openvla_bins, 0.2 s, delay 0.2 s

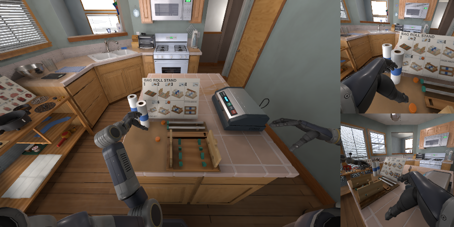R 498 101 504, -77 49 41, -36 -86 36, 96, tips 15 -12 123, 20 103 125, 4 106 125, -13 106 122, -29 104 102. L -154 44 632, 54 25 81, 47 71 -53, 88, tips 15 5 125, 21 -98 125, 4 -98 125, -13 -99 122, -28 -99 105. Base. Head 0 41. Camera 1533, 0 -75 -66

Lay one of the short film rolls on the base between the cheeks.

128 128 128 128 128 128 255 128 128 128 128 128 128 128 128 128 128 128 128 128 128 128 108 123 141 141 145 94 235 128 128 128 128 128 128 128 128 128 128 128 128 128 128 128 128 128 128 128 128
